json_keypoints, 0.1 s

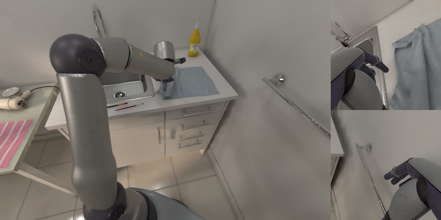R 395 -243 1225, 0 0 -100, 98 -20 0, 106, tips 16 -12 136, 28 115 137, 5 116 138, -18 116 134. L 568 329 982, 4 -4 -100, -64 -77 0, 54, tips 17 0 137, 28 -106 139, 5 -36 98, -11 -31 88. Head 27 49. Camera 40 35 1442, 59 30 -75, 45 -89 0
{"right": {"points": [395.4, -242.6, 1345.0, 333.9, -229.9, 1225.0, 456.9, -255.1, 1225.0], "thumb": [16.4, -12.1, 135.7], "index": [28.4, 114.7, 137.3], "middle": [5.5, 115.6, 137.8], "ring": [-17.6, 115.8, 133.9]}, "left": {"points": [562.8, 333.6, 1102.2, 543.9, 300.6, 982.5, 591.7, 357.5, 982.3], "thumb": [16.8, -0.4, 136.7], "index": [27.5, -106.0, 138.6], "middle": [5.5, -36.4, 98.4], "ring": [-10.9, -30.8, 88.2]}, "head": [0.469, 0.848]}

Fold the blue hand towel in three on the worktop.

{"right": {"points": [395.4, -242.5, 1345.0, 333.9, -229.9, 1225.0, 457.0, -255.1, 1225.0]}, "left": {"points": [552.6, 349.2, 1088.7, 546.6, 310.6, 971.5, 584.7, 355.7, 969.5], "thumb": [16.8, -13.5, 136.7], "index": [26.5, -95.6, 138.5], "middle": [5.5, -36.0, 98.2], "ring": [-10.7, -30.6, 88.2]}, "head": [0.467, 0.849]}
